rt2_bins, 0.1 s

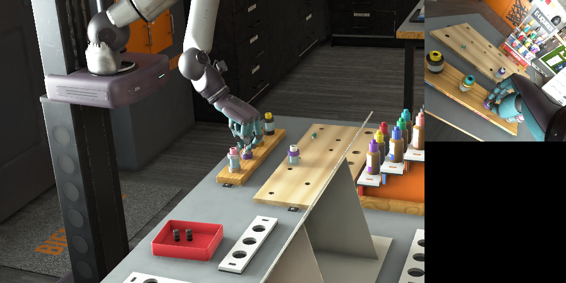R 504 -78 53, -1 2 -100, 99 11 -1, 4, tips 15 36 124, 24 55 125, 7 56 125, -10 42 59, -21 41 54. Base. Camera 1266 -1505 733, -48 79 -38, 87 49 -8

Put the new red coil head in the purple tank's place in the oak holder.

0 128 128 128 128 128 128 255 128 127 129 128 128 128 128 128 128 128 128 129 128 128 129 128 128 128
